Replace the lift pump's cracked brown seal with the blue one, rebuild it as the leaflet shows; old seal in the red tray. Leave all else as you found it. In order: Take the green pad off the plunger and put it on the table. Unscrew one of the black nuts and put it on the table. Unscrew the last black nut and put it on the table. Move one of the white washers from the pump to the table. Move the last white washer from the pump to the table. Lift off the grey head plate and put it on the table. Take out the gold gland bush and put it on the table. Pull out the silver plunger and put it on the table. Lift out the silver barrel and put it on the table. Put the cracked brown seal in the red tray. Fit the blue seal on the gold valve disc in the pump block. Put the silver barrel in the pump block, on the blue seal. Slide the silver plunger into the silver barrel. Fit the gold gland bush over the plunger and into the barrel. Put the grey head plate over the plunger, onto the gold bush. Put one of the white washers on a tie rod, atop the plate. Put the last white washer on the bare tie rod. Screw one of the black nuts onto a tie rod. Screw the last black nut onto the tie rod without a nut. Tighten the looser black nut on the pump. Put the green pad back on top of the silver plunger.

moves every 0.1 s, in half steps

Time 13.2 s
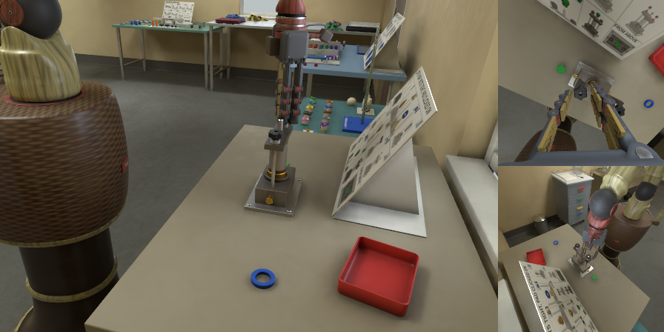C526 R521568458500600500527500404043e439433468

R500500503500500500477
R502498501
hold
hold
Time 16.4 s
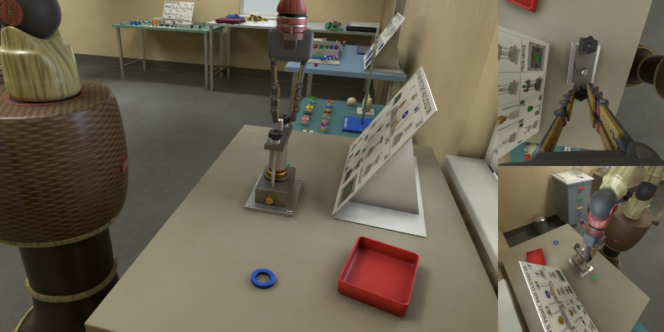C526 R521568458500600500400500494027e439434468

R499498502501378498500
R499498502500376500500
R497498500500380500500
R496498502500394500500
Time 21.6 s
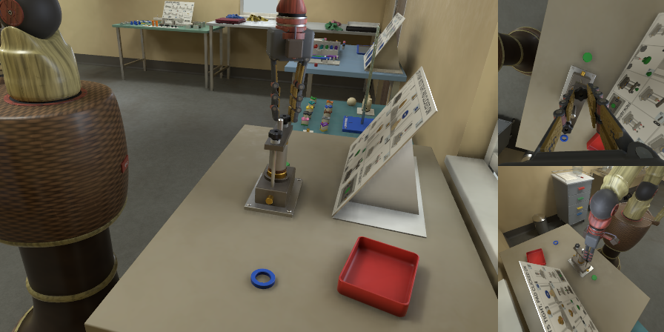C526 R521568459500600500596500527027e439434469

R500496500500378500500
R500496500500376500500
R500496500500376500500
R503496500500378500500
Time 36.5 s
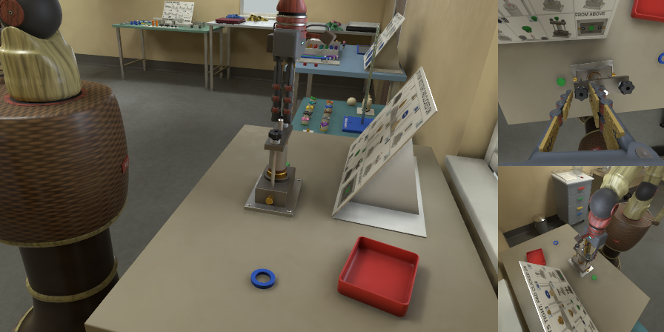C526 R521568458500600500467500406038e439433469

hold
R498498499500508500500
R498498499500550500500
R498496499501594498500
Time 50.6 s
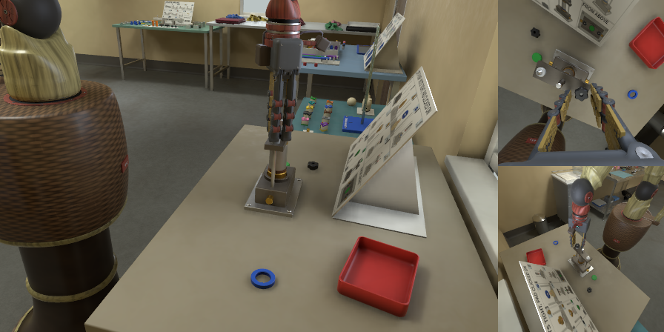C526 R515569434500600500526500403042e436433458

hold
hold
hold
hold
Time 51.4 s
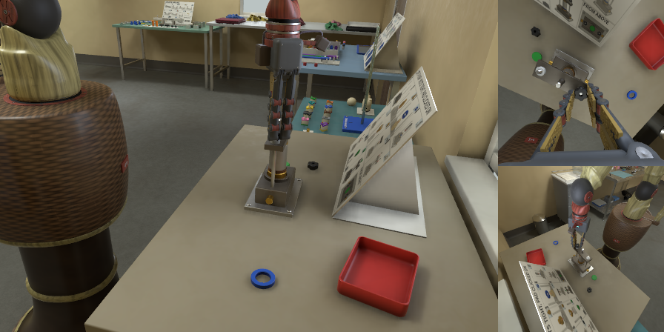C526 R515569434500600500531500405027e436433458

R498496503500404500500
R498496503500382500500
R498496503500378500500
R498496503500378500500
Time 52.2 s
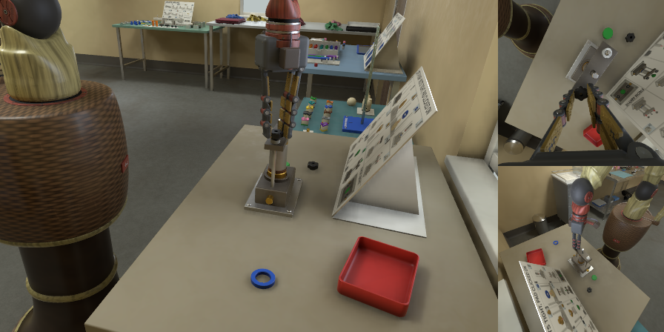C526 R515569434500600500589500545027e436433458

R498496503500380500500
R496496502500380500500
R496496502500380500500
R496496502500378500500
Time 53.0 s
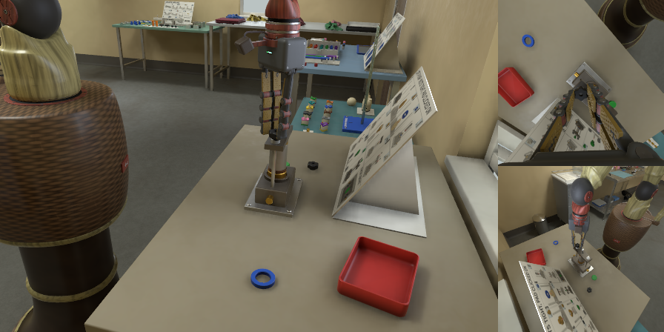C526 R515568435500600500439500579027e436433458

R497496500500380500500
R497496500500378500500
R497496500500378500500
R497496500500380500500
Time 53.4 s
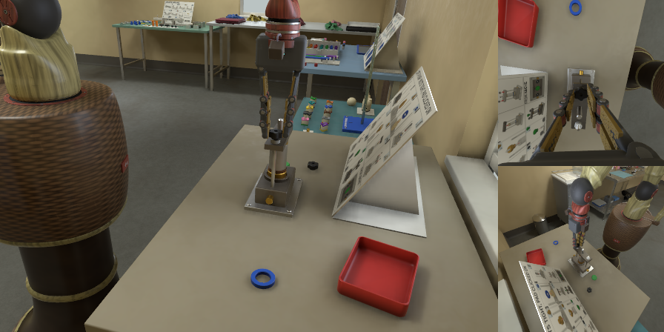C526 R514568434500600500400500503027e436433458

R497498500498380499500
R497498500498380499500
R497498500498382499500
R497498500498402499500
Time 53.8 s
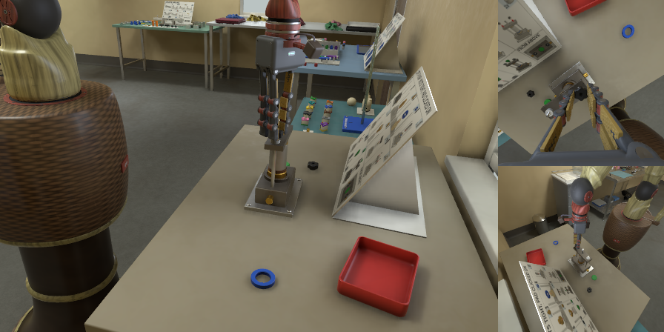C526 R514568434500600500432500427027e436433458

R499498502500430500515
R499498502500462500511
Re510496500
hold
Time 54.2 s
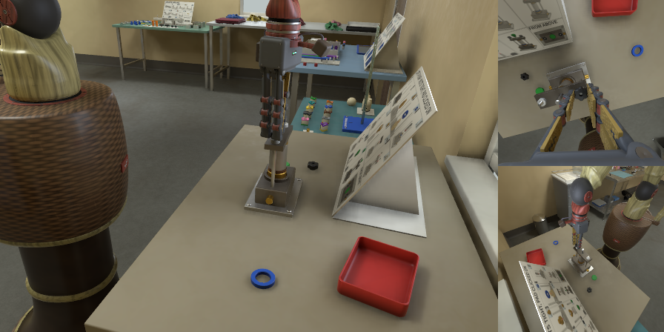C526 R514568434500600500451500413029e436433458

hold
hold
R497494500498508499500
R497496500498550499500
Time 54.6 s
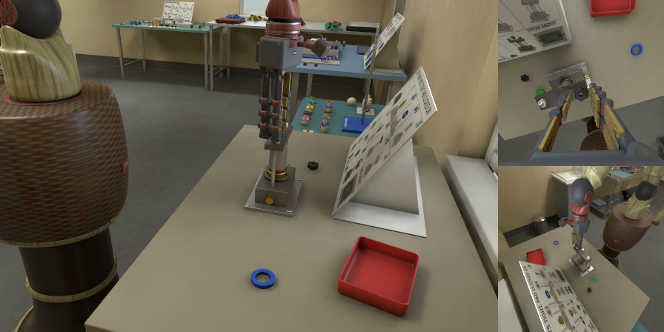C526 R514568434500600500446500416038e436433458

R499496502500594500500
R499498502501618498500
R499496502500622500500
R497496500500624500500
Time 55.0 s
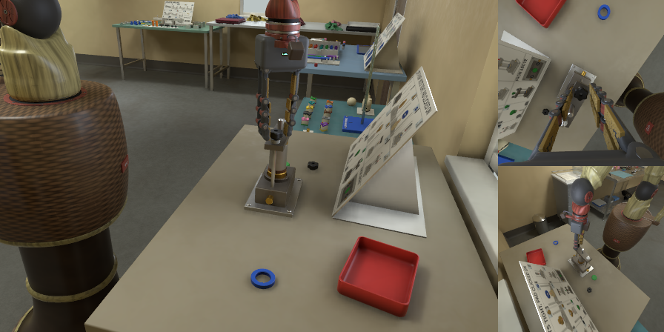C526 R514568434500600500401500484038e436433458

R497496500500624500500
R497496500500622500500
R497496500500622500500
R499496502500622500500
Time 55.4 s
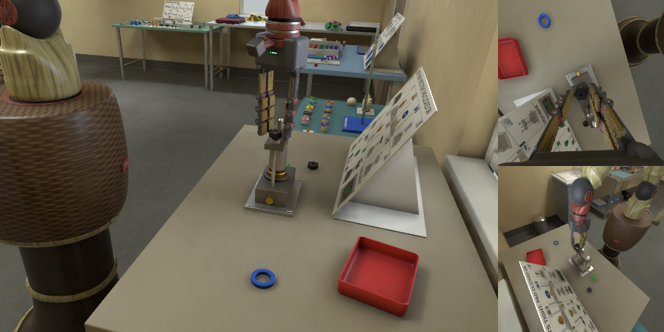C526 R515568435500600500426500568038e436433458

R499498502500622500500
R499496502500624500500
R497496500500624500500
R497496500500622500500
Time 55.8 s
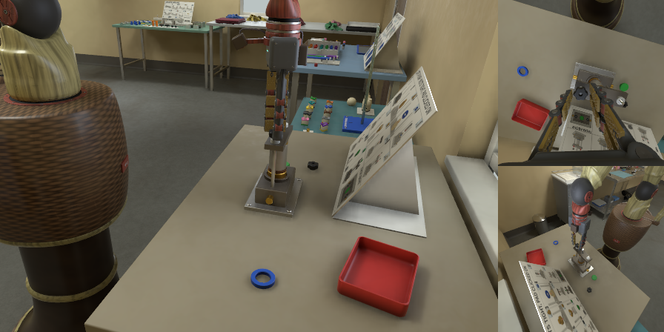C526 R515568435500600500507500600038e436433458

R497496500500622500500
R499496502500622500500
R498496503500622500500
R498498503500622500500
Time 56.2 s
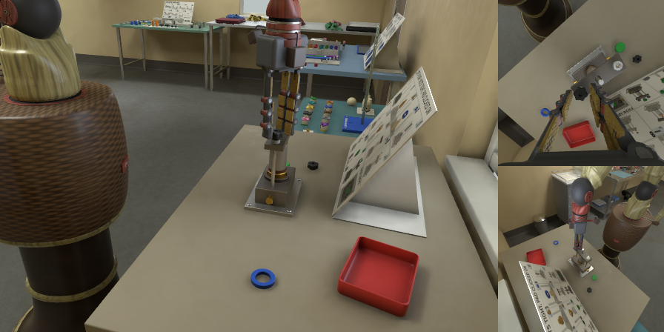C526 R515568435499600500582500557038e436433458

R497498500500624500500
R497498500501624498500
R497496500501622498500
R496496502500622500500
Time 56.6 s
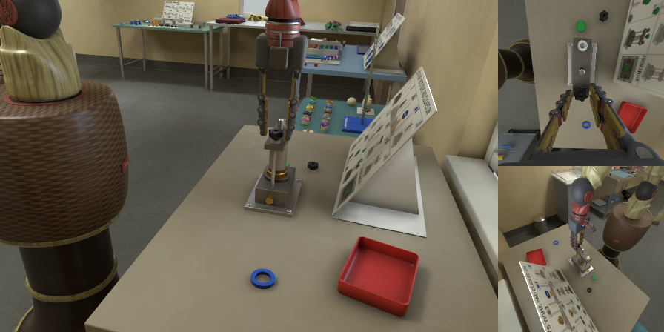C526 R515568434500600501596500472038e436433458

R497496500500620500500
R499496502500608500500
R499496502500588500481
R497496500500550500500
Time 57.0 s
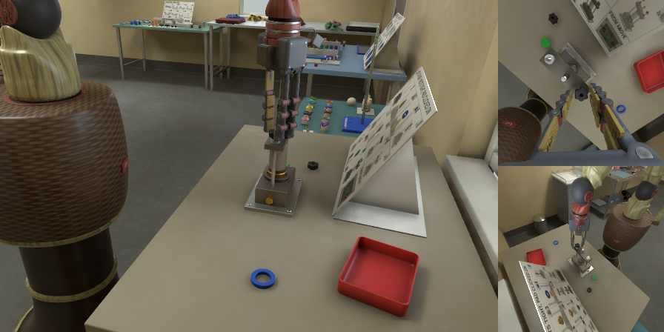C526 R515568434500600501554500416038e436433458

R497496500500518500500
hold
hold
hold
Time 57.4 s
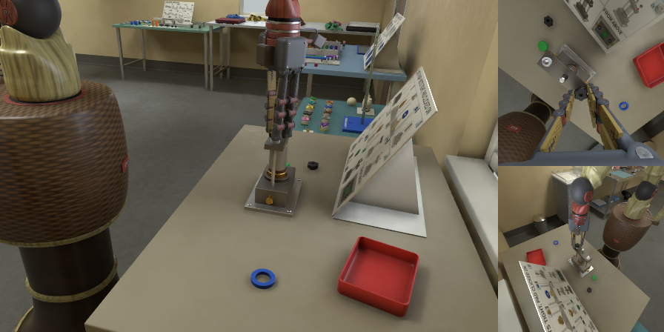C526 R515568434500600501551500414027e436433458

hold
hold
R498498503500492500500
R498496503500450500500
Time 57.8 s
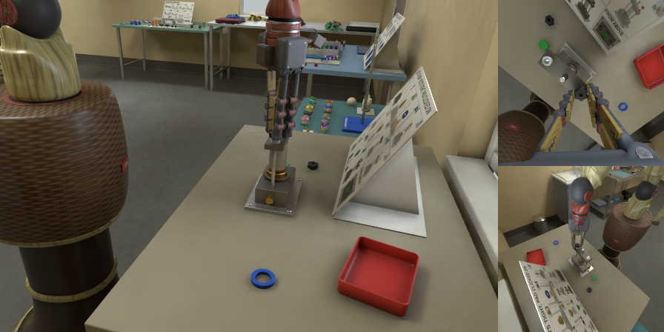C526 R515568434500600501556500417027e436433458

R498496503498404499500
R499496502498382499500
R499496502500378500500
R499496502500378500500
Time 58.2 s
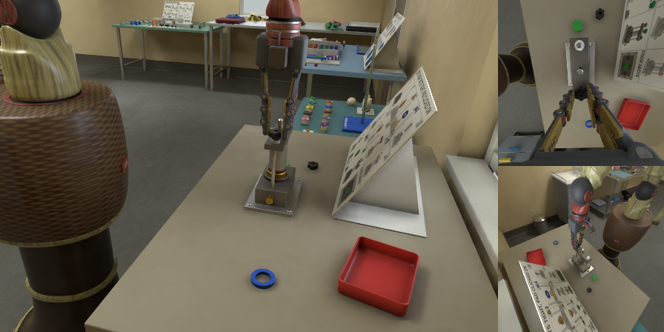C526 R515568434500600501599500487027e436433458

R499496502498378499500
R499496502500376500500
R499496502500376500500
R500496500501378498500
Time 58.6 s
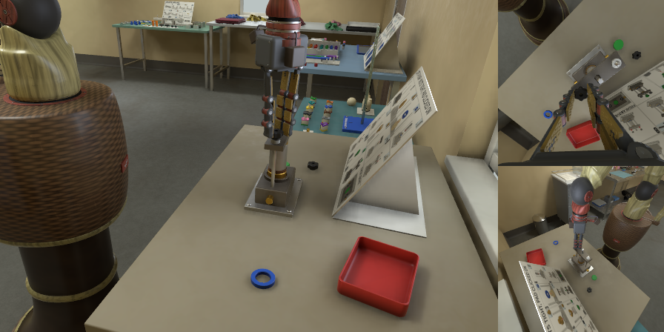C526 R515568434499600500572500569027e436433458

R500498500501378498500
R499498502500376500500
R499498502501376498500
R499498502501378498500
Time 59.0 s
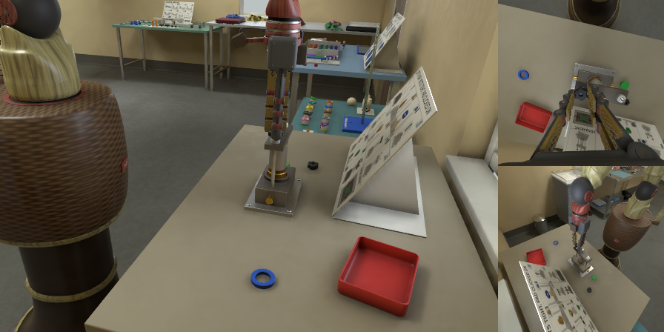C526 R515568435499600500491500600027e436433458

R499498502501378498500
R499498502501378498500
R499496502501376498500
R499498502500376500500
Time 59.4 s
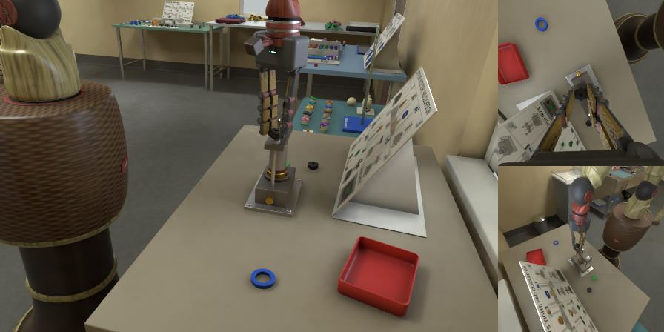C526 R514568434500600499416500555027e436433458

R499498502500378500500
R499498502501378498500
R500498503500378500500
R499498504500376500500
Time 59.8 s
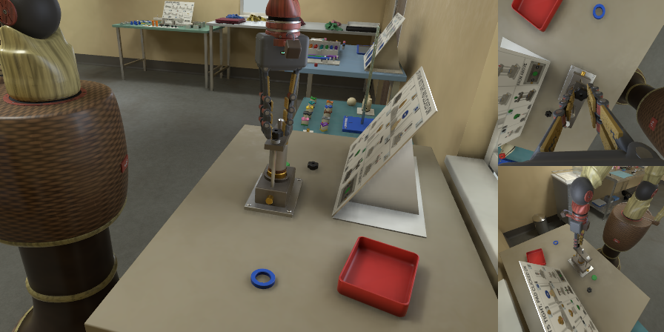C526 R514568434500600500405500469027e436433458

R499498504500380500500
R499498504500392500500
R498498503500412500500
R498498503500448500500
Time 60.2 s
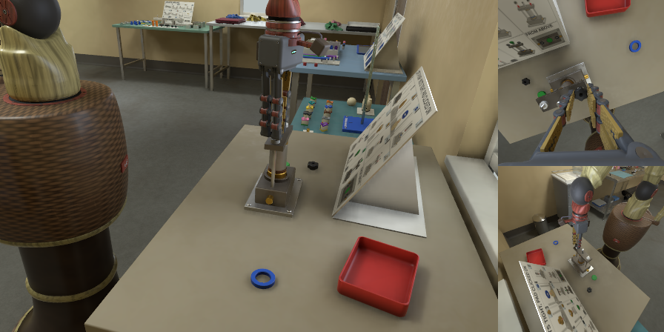C526 R514568434500600500448500414027e436433458

hold
hold
hold
R499496502500500500500
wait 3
R498496503500502500515
R498496503500502500511
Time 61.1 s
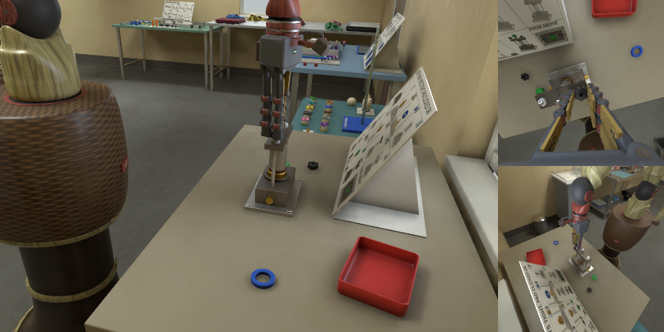C526 R514568434500600500451500413027e436433458

hold
hold
hold
hold
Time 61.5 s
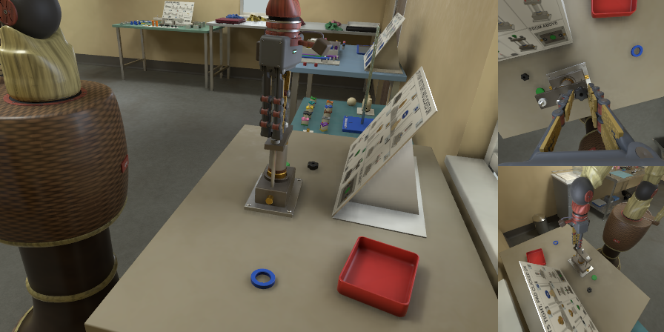C526 R514568434500600500451500413034e436433458

R497496500
hold
R497498500500518500500
R497498500500564500500
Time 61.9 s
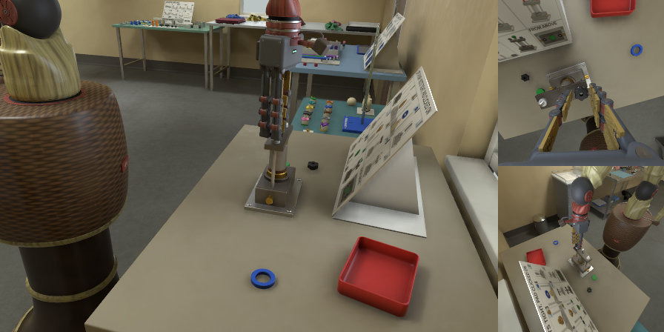C526 R514568434500600500447500415038e436433458

R497498500500604500500
R497496500501620498500
R496496502500622500500
R496496502500624500500
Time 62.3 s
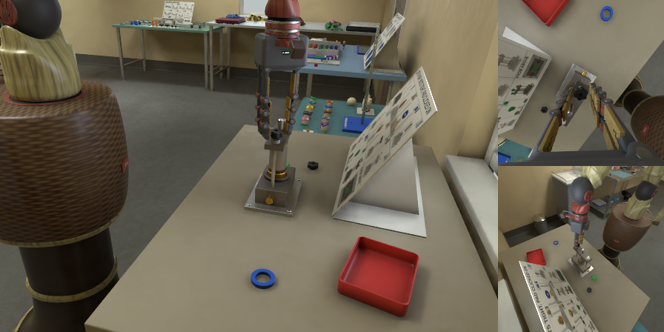C526 R514568434500600500402500480038e435433458

R499498502500624500500
R499498502500622500500
R497498500500622500500
R497498500500622500500
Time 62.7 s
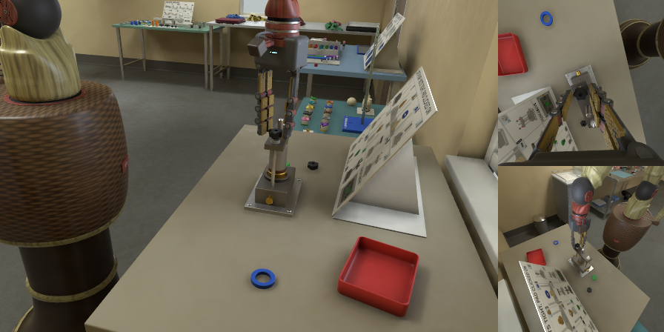C526 R514568435500600500423500564038e435433458

R499496502500622500500
R499496502500622500500
R497496500500624500500
R497496500500624500500
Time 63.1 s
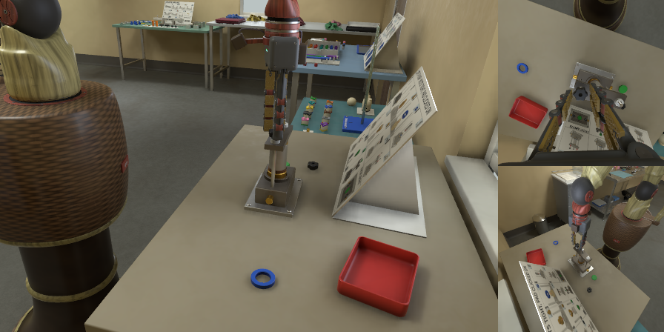C526 R515568435500600500502500600038e435433458

R497496500500622500500
R499496502500622500500
R499496502500622500500
R499496502500622500500
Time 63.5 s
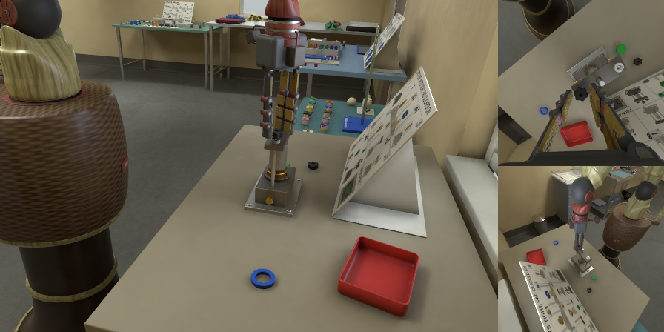C526 R515568434500600500579500561038e435433458

R497496500501624498500
R497496500501624498500
R497496500500622500500
R497498500500622500500
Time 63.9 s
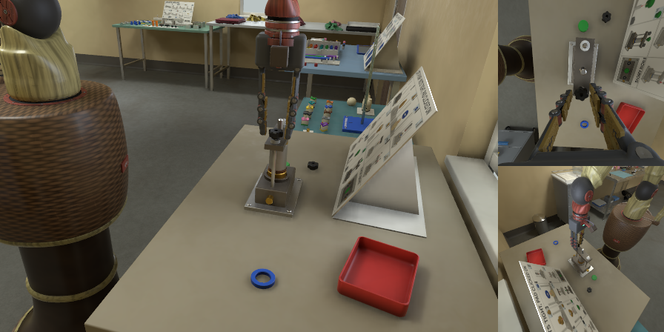C526 R515568434500600500597500476038e435433458

R497498500500616500500
R497498500500602500500
R497496500500578500481
R499496502500542500500
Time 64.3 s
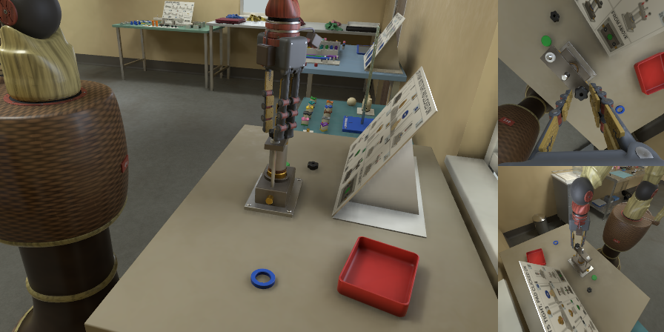C526 R514568434500600500556500417038e435433458

hold
hold
hold
hold
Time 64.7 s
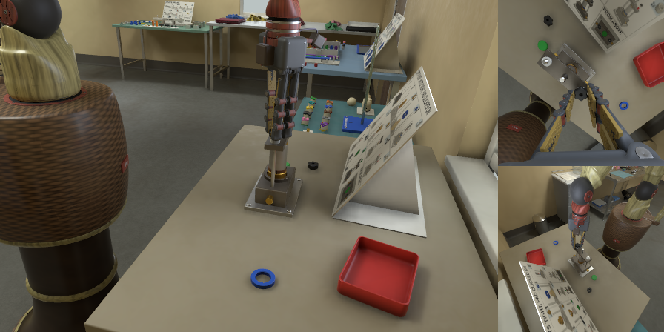C526 R515568434500600500551500414028e436433458

hold
hold
R496496502500482500500
R496496502500436500500
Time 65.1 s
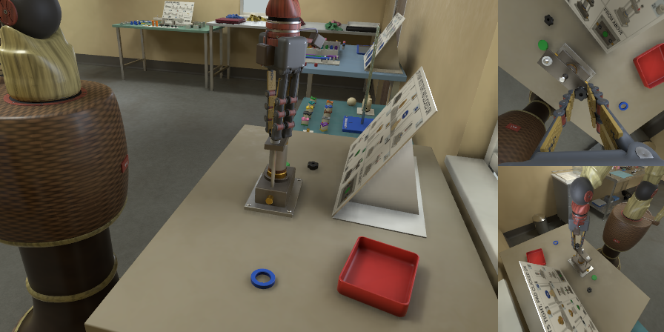C526 R515568434500600500555500416027e435433458

R496496502500396500500
R496496502501378498490
R496496502501376498500
R498496503500376500500
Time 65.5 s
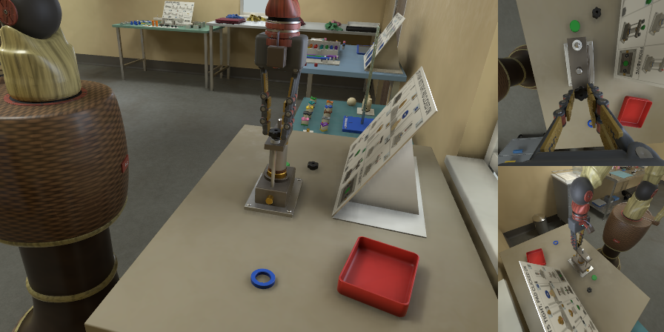C526 R515568434500600500598500482027e435433458

R498496503500376500500
R498496503500376500500
R498496503500376500500
R498496503500378500500
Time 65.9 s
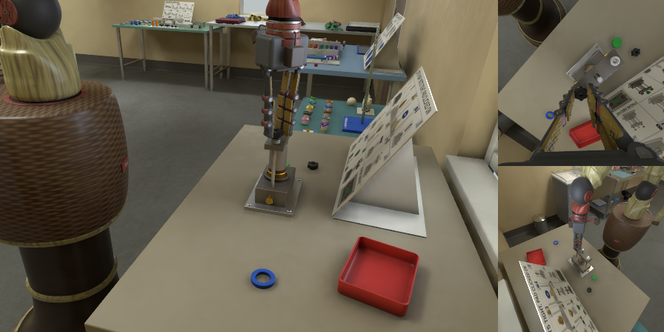C526 R515568434500600500575500566027e435433458

R498496503500378500500
R498496503500376500500
R499496502500376500500
R499496502500378500500
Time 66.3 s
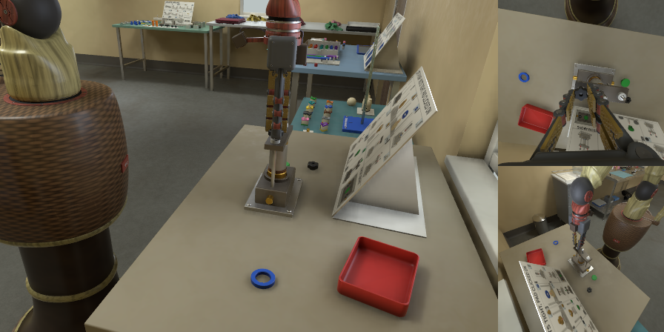C526 R515568435500600500495500600027e435433458

R499496502500378500500
R499496502500376500500
R497496500500376500500
R497496500500378500500
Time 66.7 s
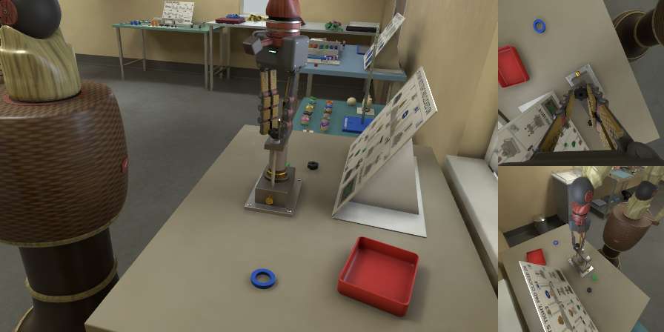C526 R515568435500600500419500559027e435433458

R497496500500378500500
R497494500500376500500
R496494502500376500500
R496494502500378500500
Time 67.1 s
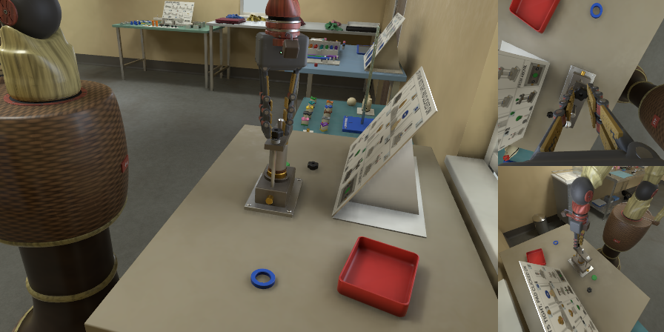C526 R514568434500600500404500473027e435433458

R496494502500384500500
R496494502500398500500
R496496502500422500514
R496496502500458500511
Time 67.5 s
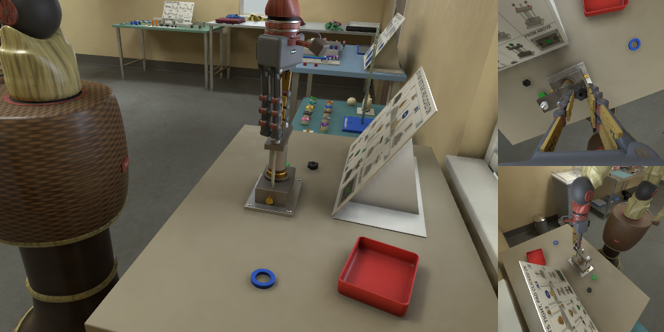C526 R514568434501600500446500416027e435433458

hold
hold
hold
hold
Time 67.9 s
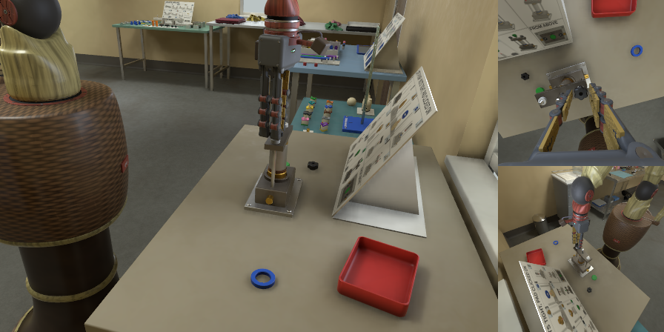C526 R514568434501600500451500413038e435433458

R500498500500520500500
R500496500500564500500
R499496502500604500500
R499496502500620500500
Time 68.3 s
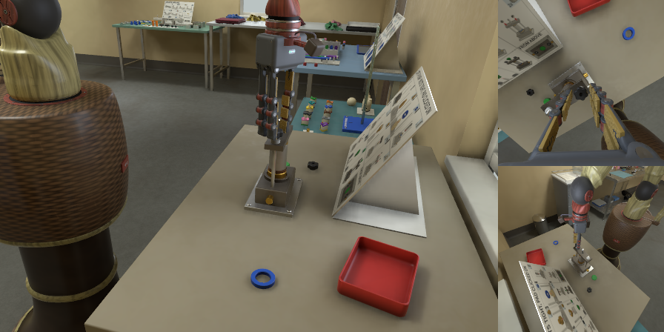C526 R514568434500600500420500440038e435433458

R499496502500622500500
R500496500500622500500
R497498500500624500500
R497498500500624500500
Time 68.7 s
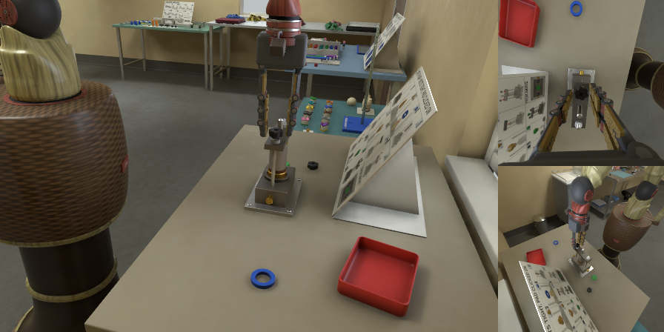C526 R515568435500600500403500525038e435433458

R497498500500622500500
R497498500500622500500
R497498500500622500500
R496498502500622500500
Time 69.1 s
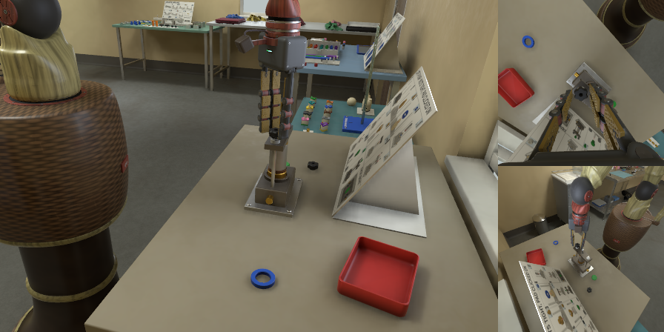C526 R515568435500600500459500591038e435433458

R497496500500624500500
R497496500500624500500
R499496502500622500500
R499496502500622500500
